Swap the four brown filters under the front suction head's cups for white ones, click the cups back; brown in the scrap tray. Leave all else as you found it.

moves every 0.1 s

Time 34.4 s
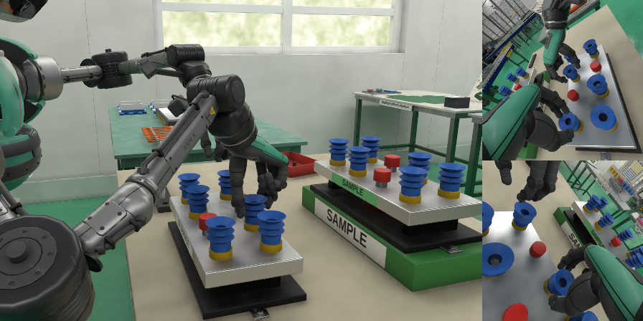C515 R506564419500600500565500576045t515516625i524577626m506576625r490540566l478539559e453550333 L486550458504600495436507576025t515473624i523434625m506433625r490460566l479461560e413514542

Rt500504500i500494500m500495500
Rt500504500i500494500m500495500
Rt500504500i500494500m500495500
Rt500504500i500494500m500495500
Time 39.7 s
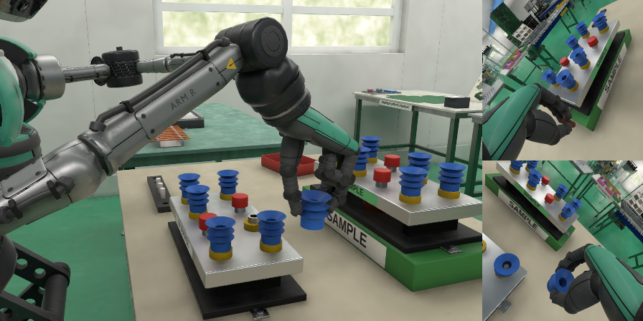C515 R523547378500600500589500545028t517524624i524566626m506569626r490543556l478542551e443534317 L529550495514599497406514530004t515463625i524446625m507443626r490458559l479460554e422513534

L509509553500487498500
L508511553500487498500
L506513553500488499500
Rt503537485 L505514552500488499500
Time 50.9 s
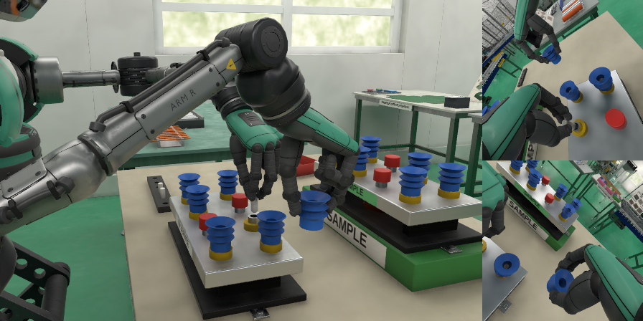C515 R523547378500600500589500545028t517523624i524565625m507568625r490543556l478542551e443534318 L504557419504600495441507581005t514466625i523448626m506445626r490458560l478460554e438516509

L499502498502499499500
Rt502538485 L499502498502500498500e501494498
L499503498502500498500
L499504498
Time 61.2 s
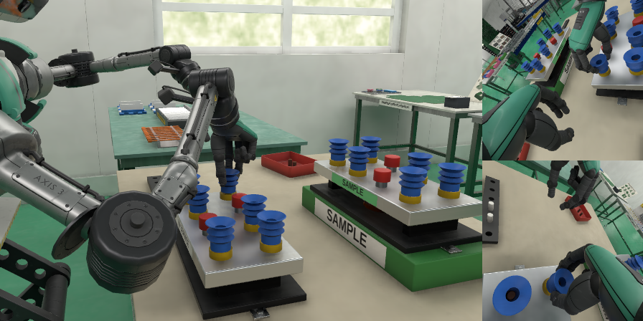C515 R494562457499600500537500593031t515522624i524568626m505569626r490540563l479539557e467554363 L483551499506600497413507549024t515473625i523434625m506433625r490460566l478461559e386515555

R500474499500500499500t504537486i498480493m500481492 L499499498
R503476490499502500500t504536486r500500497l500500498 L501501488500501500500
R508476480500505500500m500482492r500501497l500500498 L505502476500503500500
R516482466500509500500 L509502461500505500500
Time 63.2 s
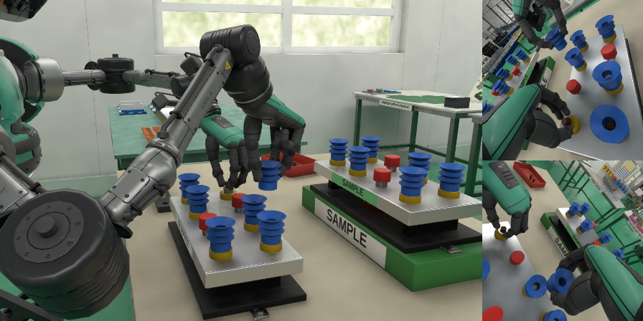C515 R511548417500600500568500573030t515523624i523568625m505568625r490543556l478542551e460545338 L492565457505600495424507564015t515468625i523438625m506438625r490460566l478461559e416518540

Lt500494500i500505500m500505500
Lt500495500i500505500m500505500
Lt500499500i500505500m500505500
Li500506500m500501500
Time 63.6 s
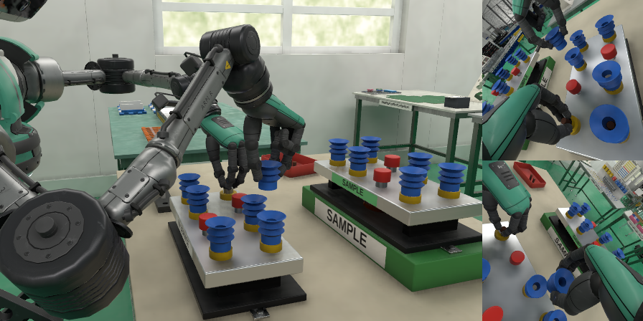C515 R511548417500600500568500573030t515523624i523568625m505568625r490543556l478542551e460545338 L492565457505600495424507564008t515465625i523443626m506441626r490460566l478461559e416518540

L500498500i500506500
L500491500t500496499i500501499m500503499
L500481500t500491497i499501498m500504498r500500499l501500499
L500474501t500493498r500500497l501500497
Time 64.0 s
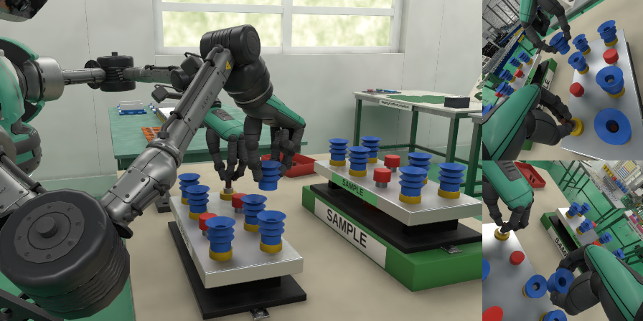C515 R511548417500600500568500573030t515523624i523568625m505568625r490543556l478542551e460545338 L492560457505600495424507564004t515463624i523446625m507442626r490460565l479461559e416516540

L501470502501499500500
L505470508500497500500i500502500r500500497
L509472516500496500500r500499498l500499498
L517483530500493499500r500499498e493492505
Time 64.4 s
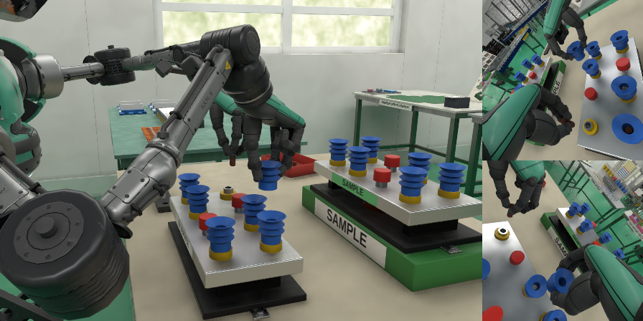C515 R511548416500600500568500573030t515523624i523568625m505568625r490543556l478542551e460545338 L495548462506600496421507561004t515463624i524446625m507442625r490459562l479460556e415512540

L523495540500490498500e491497507
L526504545499488498500e491503507
L527507546499487498500e492503506
L527509547500487498500e495504504
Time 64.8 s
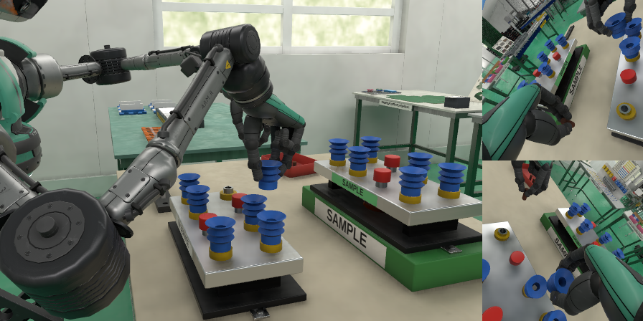C515 R511548417500600500568500573030t515523624i523568625m505568625r490543556l478542551e460545338 L507550481509599496412510546004t515463624i524446625m507442625r490459561l479460555e412512543

L527510547500487498500
L526510547500487498500t500494498m499505498r499500499l500500499
L524511548500487498500i499502499
L521512549500488498500t500493498i499503499r500499498l500499498
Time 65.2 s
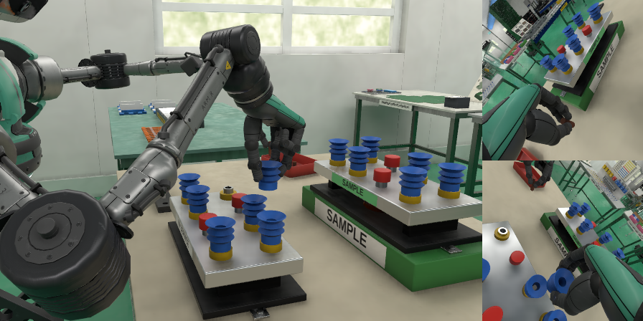C515 R511548416500600500568500573030t515523624i523568625m505568625r490543556l478542551e460545338 L518555501512599497405512528004t515463624i523447625m506443625r490459560l478460554e411515544

L519511550501488498500
L517510551501487497500i500502499e499503501
L514511551500487497500e497502502
L511511552500487497500
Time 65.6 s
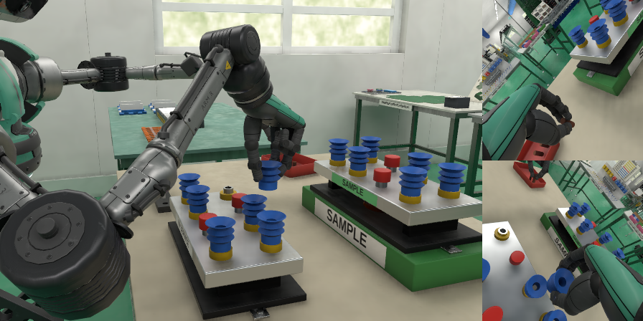C515 R511548417500600500568500573030t515523624i523568625m505568625r490543556l478542551e460545338 L524559521515599499402515512003t515463624i523447625m506443625r490458559l478459553e410517544

L510512552500487498500
Rt503536487 L509511553500487498500
L507511553500488498500
L506511553500488498500
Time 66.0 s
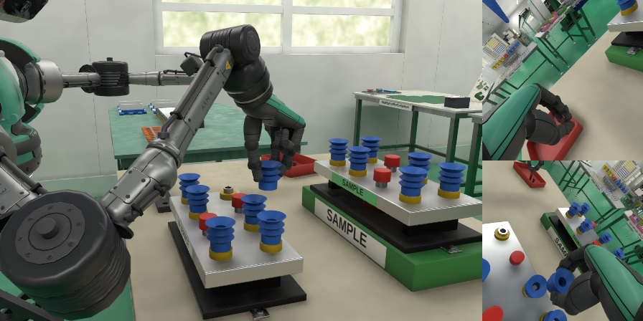C515 R511548417500600500568500573030t515523624i523568625m505568625r490543556l478542551e460545338 L528564546517598502402518492003t515463624i524447625m506443625r490458559l478459553e411520544

L506512552500487498500e508504494
L507514549501488498500e511504491
L506516545501489498500t499494498m500505498r500500499e514507488
L504522534500492498500
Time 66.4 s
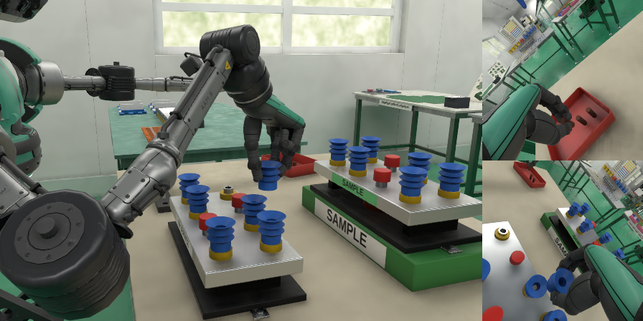C515 R511548417500600500568500573030t515523624i523568625m505568625r490543556l478542551e460545338 L531571567519598505405520475003t515463624i524447625m506443625r490458558l478459553e416523540

L503525522500494499500
L502526511
L501521503
L501512500501500499500t499495499i499500500
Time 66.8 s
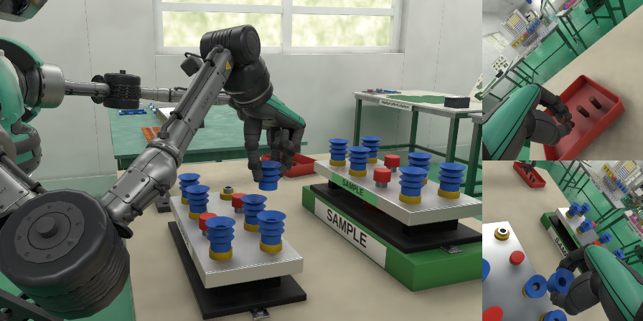C515 R511548417500600500568500573030t515523624i523568625m505568625r490543556l478542551e460545338 L532581571519598505406520472003t515463624i524447625m506443625r490458558l478459553e420528535

L500504500m500504498r500500501
Lt498495499l500501501
hold
Lt499496499m500503499
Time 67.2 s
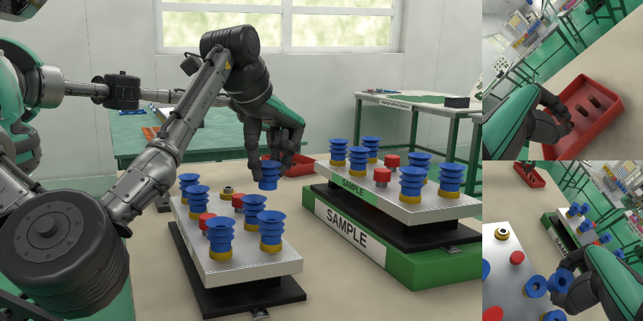C515 R511548417500600500568500573030t515523624i523568625m505568625r490543556l478542551e460545338 L532581571520598506406521472004t514463625i523447625m506442625r490458559l478460554e420528535

L500500500t500499500m500501500l500499500
Lt501500500i500499500m500499500l500499499
L500501499t501501500i500498500
L500498499t500502500i500497500m500498500
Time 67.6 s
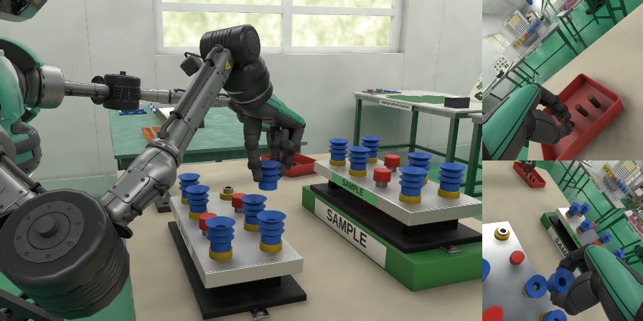C515 R511548417500600500568500573030t515523624i523568625m505568625r490543556l478542551e460545338 L532582571520598506406521472007t515465625i523445625m506441626r490458559l478459553e420529535

Rt502536487 L499490499t500503500i500497500m500498500
L498480497500502500500t500506499i500493500m500494499r500500501l501500501
L495478487500506500500t500507500i500491501m500493500r500502503l500500502
L492482475500511501500t500506500i501492501m500495500r500501505l501502503
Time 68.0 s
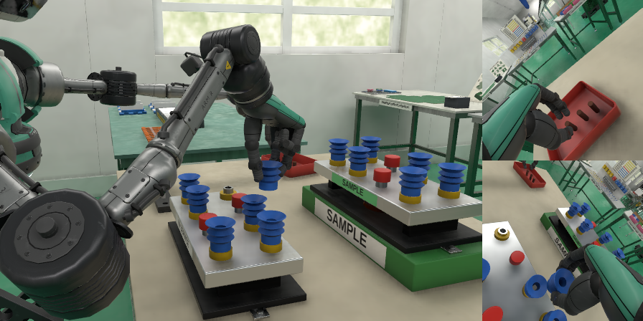C515 R511548417500600500568500573030t514523624i523567625m505568625r490543556l478542551e460545338 L530575567520598505405521478020t515471625i523437625m506435625r490459561l478459554e417526539

L488489467501515501500t500503500r500501505l501502503
L487495462501517502500l501501504e481496514
L486498461501518502500r500500502e484497512
L486499460500519502500l500500502e486500509
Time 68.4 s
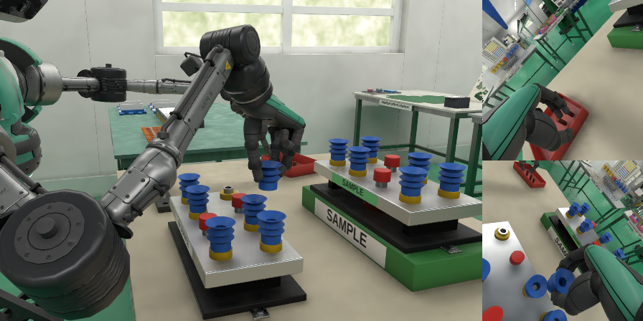C515 R511548416500600500568500573030t514523624i523567625m505568625r490543556l478542551e460545338 L525572551519598503402519502024t515473624i524434626m506434625r490460565l479461559e409524545

L486500460500519502500l500500501e489503506
L486500460500518501500e491502505
L486500460500518501500
L486501460500519502500
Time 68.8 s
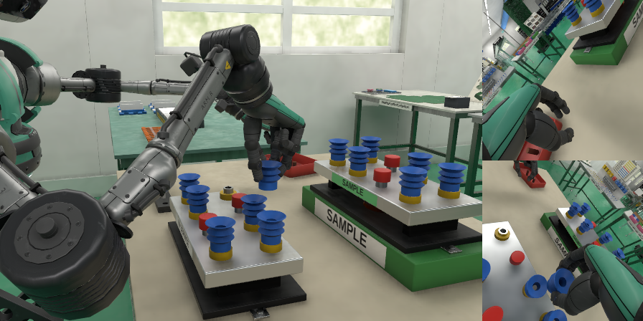C515 R511548417500600500568500573030t514523624i523567625m505568625r490543556l478542551e460545338 L519572534518598499406517528024t515473624i524434626m506434625r490460566l479461559e404525547

L485500462500519502500
L483499465500518502500
L480500468500518502500
L478499471501518502500
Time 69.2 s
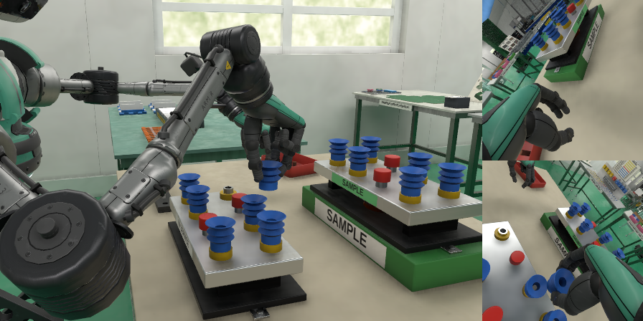C515 R511548417500600500568500573030t514523624i523567625m505568625r490543556l478542551e460545338 L511572520515599496416515552024t515473624i524434626m506434625r490460566l479461559e402526548

L475500476501519502500
L472500479500519502500e489499505
L469500483500518502500
L466499486500518501500
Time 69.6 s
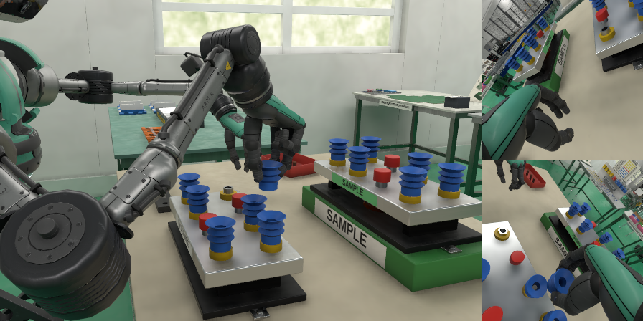C515 R511548416500600500568500573030t514523624i523567625m505568625r490543556l478542551e460545338 L499572511511599494432512573024t515473624i524434626m506434625r490460566l479461559e398526550

L463500490500518502500
L461500494500518502500
L460500496501518502500
L459500497501519502500
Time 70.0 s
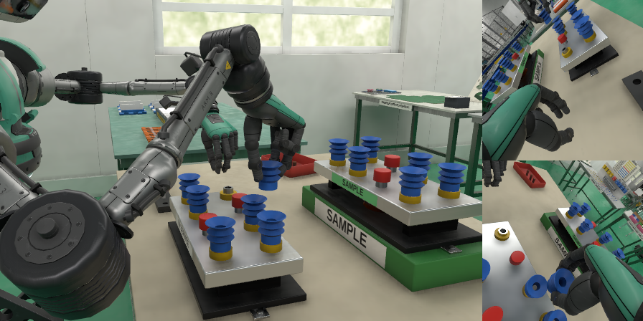C515 R511548417500600500568500573030t514523624i523567625m505568625r490543556l478542551e460545338 L482572509508599493454510588024t515473624i524434626m506434625r490460566l479461559e389527553

L458499497500519502500
L458499497500518503500e480494505
L458500497501518503500
L459500497501518502500
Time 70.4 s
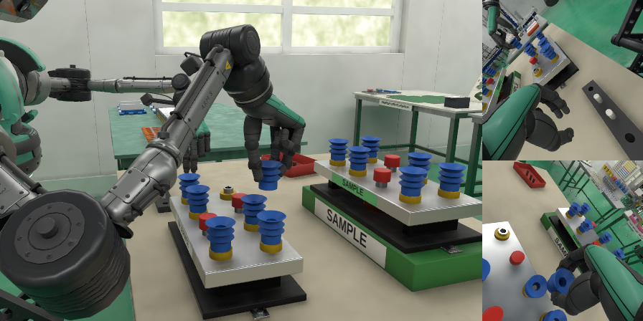C515 R511548417500600500568500573030t514523624i523567625m505568625r490543556l478542551e460545338 L464572507504600493478508597024t515473624i524434626m506434625r490460566l479461559e381525555

L460502497500518502500
L462504497500517502500
L469511498500513502500
L478517498500510502500
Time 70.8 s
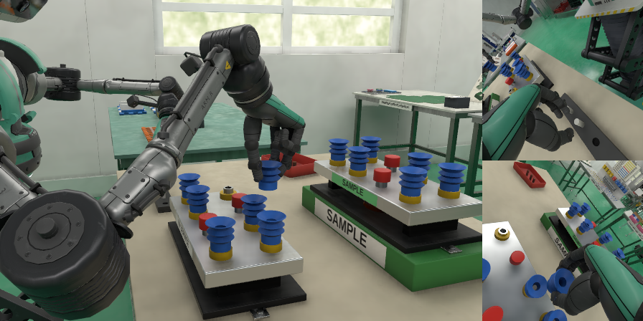C515 R511548416500600500568500573030t514523624i523567625m505568625r490543556l478542551e460545338 L450575506501600493500507600024t515473624i524434626m506434625r490460566l479461559e373525556

L488520499
L496518500
L500511500
hold
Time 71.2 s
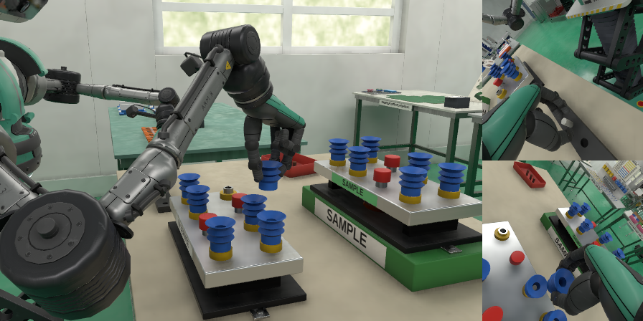C515 R511548417500600500568500573030t514523624i523567625m505568625r490543556l478542551e460545338 L448581506500600493503507600024t515473624i524434626m506434625r490460566l479461559e373526556

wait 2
L500500500t500495500i500506500m500505500
hold
Rt504536487i498478492 L500500499t500495500i500507500m500505500
Lt500495500i500507500m500505500
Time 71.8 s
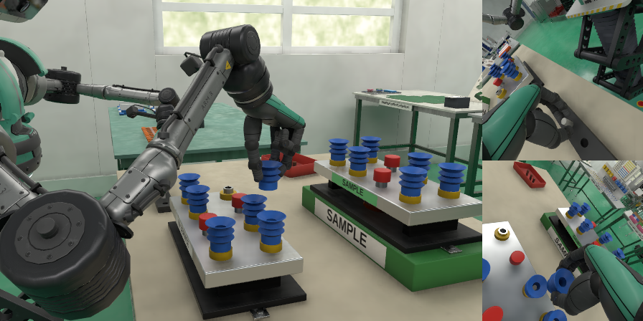C515 R511548417500600500568500573030t514523624i523567625m505568625r490543556l478542551e460545338 L448581506500600493502507600015t515469625i524439626m506438625r490460566l479461559e373526556

Lt500495500i500507500m500505500
Lt500495500i500507500m500505500
Lt500495500i500505499m500505500
L500499500t500497499m500502499
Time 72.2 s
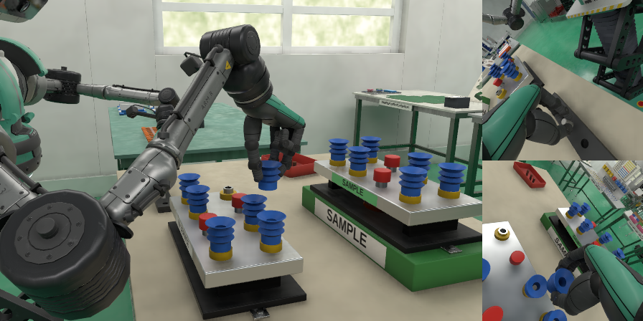C515 R511548417500600500568500573030t514523624i524567625m505568625r490543556l478542551e460545338 L448581506500600493503507600004t515464625i524448626m506443626r490460566l479461559e373526556

L500491500t500493497i499502498m500503497r500500497l500500498
L500482500
L504472496500498500500t500492498i499503499m500505498l501500497
L509467489500495500500t500495499i500503500m500505499r500500497
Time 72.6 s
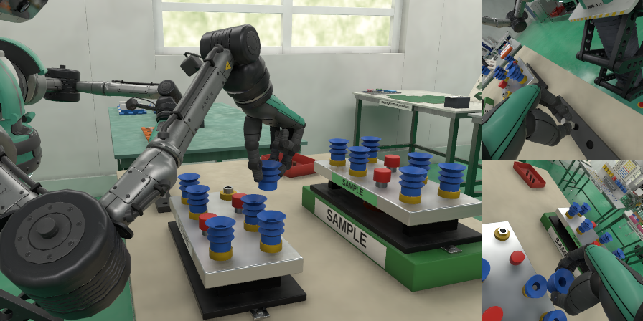C515 R511548417500600500568500573030t514523624i524567625m505568625r490543556l478542551e460545338 L448576506500600493502507600003t515463624i524448625m506442625r491460563l479461557e373525556

L518467480500490500500l500499498e512493500
L525471472500485500500t500494499r499499498
Rt505536487i496478491m500483493 L529475467500483500500i499501499
L530477466500482500500t500493498m499505498l500500499
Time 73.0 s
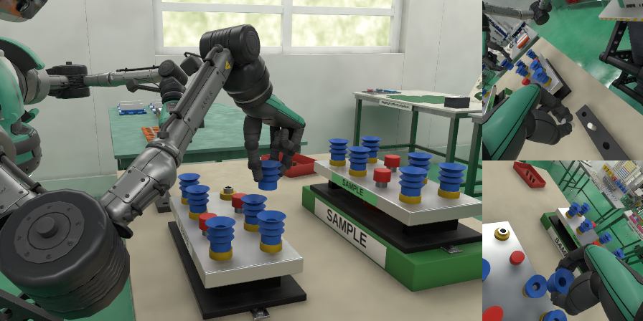C515 R511548417500600500568500573030t514523624i524567625m506568625r490543556l478542551e460545338 L458562495501600493483507598003t515464625i524449625m507443626r490459560l479460555e381523555

L530479466500482499500t501492498m499506498r500499499
L530481466500482499500t501492497i499502499l500500499
L530482467500482499500r500499498e529490492
L530483467500482499500t500492497m500506497l500499499
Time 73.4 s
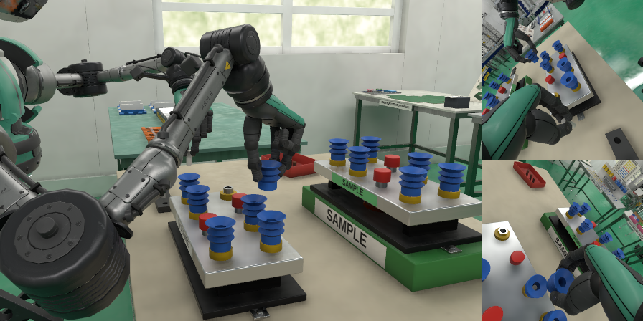C515 R511548417500600500568500573030t515522624i523567625m506568625r490543556l478542551e460545338 L471553480502600494458506590002t516463624i524449625m506443626r490458559l478460554e394521552

L530485466500482499500i500503500
L530488466500482499500
L530491467500482499500
L529496468500483499500e530489481
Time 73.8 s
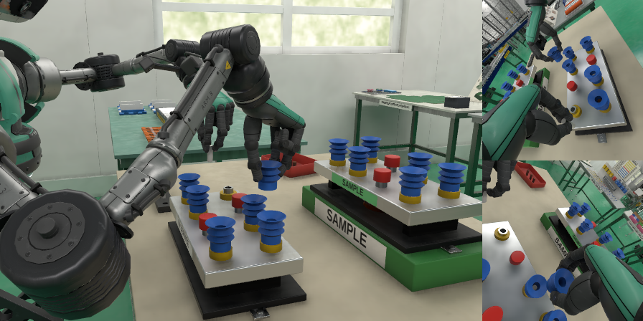C515 R511548417500600500568500573030t515522624i523567625m506568625r490543556l478542551e460545338 L484548466503600495436506576002t516463624i524449626m506443626r490458558l478459553e408516546

L524507472500486499500e525494483
L518517479500489498500t499493498i499501499e518500486
L511523489500493499500e510506492
L505521496e503507498
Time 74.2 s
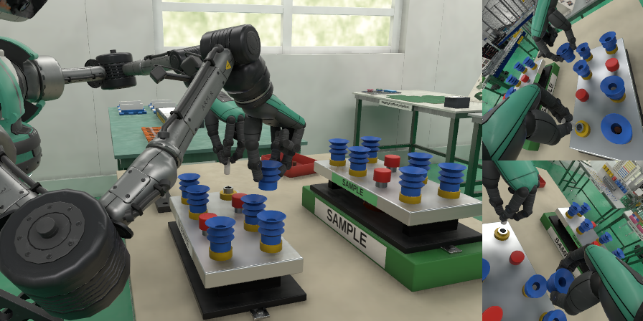C515 R511548416500600500568500573030t515522624i523567625m506568625r490543556l478542551e460545338 L492553457505600496424506565002t516463624i524450625m506443626r490458558l478459553e416515539

L500515499
hold
hold
hold
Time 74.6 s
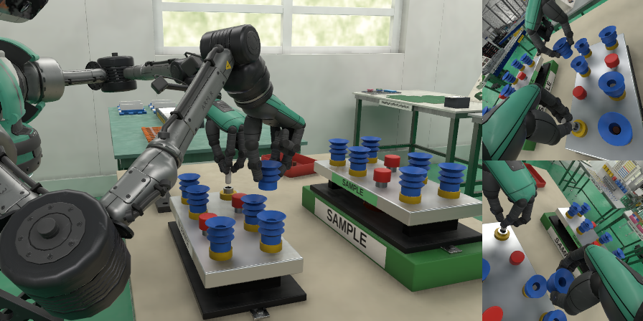C515 R511548417500600500568500573030t515522624i523567625m506568625r490543556l478542551e460545338 L492557457505600496424506565002t516463624i524449625m506443626r490458558l478459553e417517539

L499501500501500498500
L499502500
L499504500501499498500
L499506500502500498500
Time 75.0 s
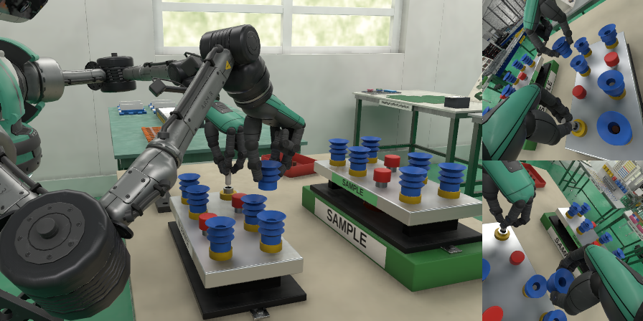C515 R511548417500600500568500573030t515522624i523567625m506568625r490543556l478542551e460545338 L492558457507600497424507564002t516463624i524449625m506443626r490458558l478459553e416517540

L499508499t498492498
L499510499
L499512500
L500513500
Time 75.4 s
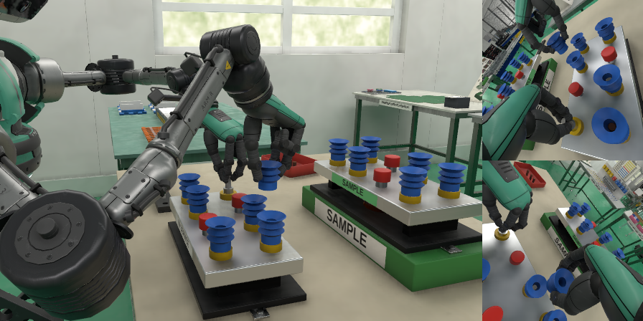C515 R511548416500600500568500573030t515522624i523567625m506568625r490543556l478542551e460545338 L492562457508600498424507565002t515463625i524449625m506443626r490458558l478459553e416519540

Rt503536487 L500508500
hold
hold
Lt499494498i500501500m500505498
